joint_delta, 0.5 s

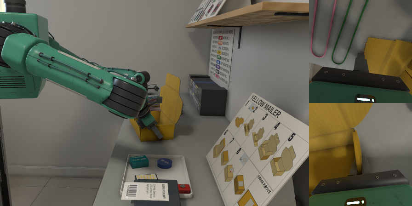R joints 69 33 -98 107 31 -73 89, 604 -104 25, 57 -1 -82, -2 -100 0, 9. L joints 52 42 -62 90 62 -91 41, 611 274 12, 0 0 -100, -1 -100 0, 0. Torso joints 652. Base. Camera 278 -1143 457, 27 93 -25, 96 -27 3

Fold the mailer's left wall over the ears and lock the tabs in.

R492497495490491509503497 L507502529519539492505504 T499 B500500500
